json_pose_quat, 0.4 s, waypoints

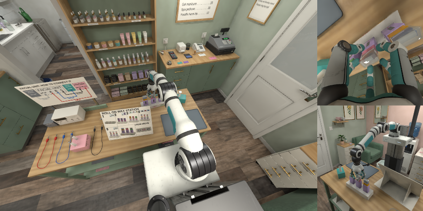R 776 37 175, -7 0 -100, 100 6 -7, 54, tips 0 -35 146, 35 -11 146, 20 29 146, -20 29 146, -35 -11 146. Base. Head -14 53. Camera 17 169 1002, 58 -15 -80, -25 -97 0
{"arm": {"position": [0.776, 0.037, 0.175], "rotation": [0.023, -0.686, -0.727, 0.024], "gripper": 0.054, "thumb": [0.000, -0.035, 0.146], "index": [0.035, -0.011, 0.146], "middle": [0.020, 0.029, 0.146], "ring": [-0.020, 0.029, 0.146], "little": [-0.035, -0.011, 0.146]}, "base": [0.000, 0.000, 0.000], "head": [-0.249, 0.920]}

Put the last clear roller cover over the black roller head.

{"arm": {"position": [0.775, 0.036, 0.222], "rotation": [-0.002, -0.686, -0.728, -0.003], "thumb": [0.000, -0.036, 0.146], "middle": [0.021, 0.029, 0.146], "ring": [-0.020, 0.028, 0.146], "little": [-0.034, -0.011, 0.146]}}
